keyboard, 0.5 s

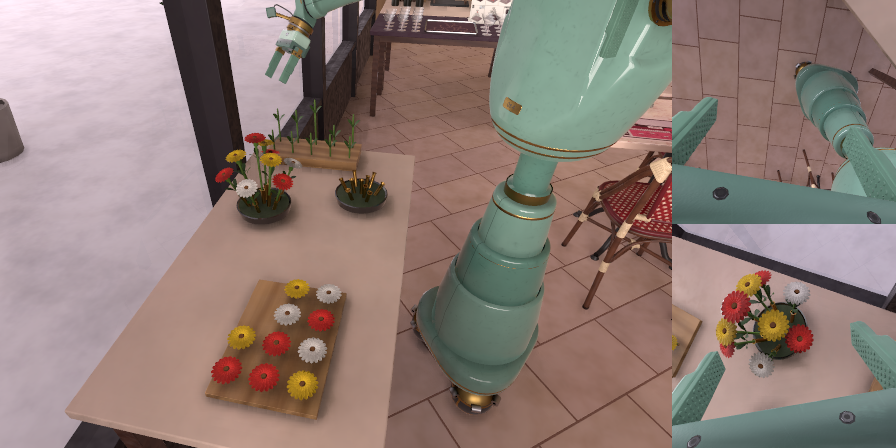R -165 389 1126, -48 78 -41, -45 18 88, 110. L 383 158 503, 0 100 0, -32 0 95, 110. Base. Camera 1551, 0 63 77, 100 0 0

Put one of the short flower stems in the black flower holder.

R> d28 f4 w38 i16 q12 l9
